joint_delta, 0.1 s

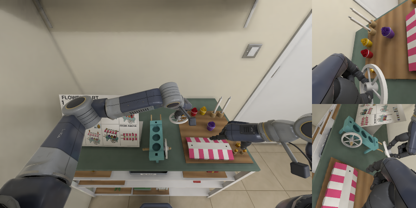R joints 91 58 -59 120 95 -97 -51, 351 -297 186, 23 -9 -97, 35 94 0, 72, tips 15 -12 123, 15 106 124, 7 43 74, -10 40 66, -21 39 60. L joints 4 87 -79 86 57 -72 23, 500 -121 191, 22 14 -96, -56 83 -1, 7, tips 15 -30 124, 16 -60 125, 7 -45 63, -10 -43 56, -22 -42 51. Torso joints 539. Base. Head 0 41. Camera 118 -2 608, 75 0 -66, 0 -100 0

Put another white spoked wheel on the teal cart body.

R480488490533484514526499t500500501i500500501m500500500r500500500l499499500 L551484523551519473537493t501487496i502513496m500501501r500501500l501501501 B500500500
